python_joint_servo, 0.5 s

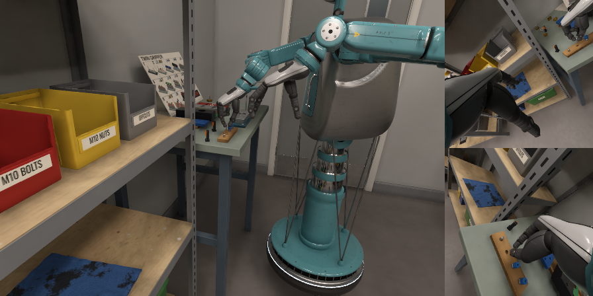R joints 80 -12 -90 80 36 -81 77, 459 174 905, 0 0 -100, 95 30 0, 0, tips 15 37 124, 16 55 125, 7 44 65. L joints 97 121 -83 137 83 -58 19, 319 449 1023, 0 0 -100, -100 0 0, 96, tips 15 12 123, 21 -106 124, 4 -106 125. Torso joints 295. Base. Camera 403 1172 1210, 7 -92 -37, -100 -8 3
right.servo_j([1.397, -0.207, -1.565, 1.394, 0.634, -1.419, 1.337])
right.gripper.move(0.000)
right.move_thumb(0.015, 0.037, 0.124)
right.move_index(0.016, 0.055, 0.125)
right.move_middle(0.007, 0.044, 0.065)
left.servo_j([1.690, 2.106, -1.455, 2.387, 1.448, -1.018, 0.340])
left.gripper.move(0.096)
left.move_thumb(0.015, 0.012, 0.123)
left.move_index(0.021, -0.106, 0.124)
left.move_middle(0.004, -0.106, 0.125)
torso.move(0.295)
base.move(0.000, 0.000, 0.000)

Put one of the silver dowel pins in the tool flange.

right.servo_j([1.431, -0.207, -1.523, 1.418, 0.664, -1.463, 1.320])
right.move_thumb(0.016, 0.042, 0.122)
right.move_index(0.017, 0.050, 0.123)
right.move_middle(0.007, 0.044, 0.066)
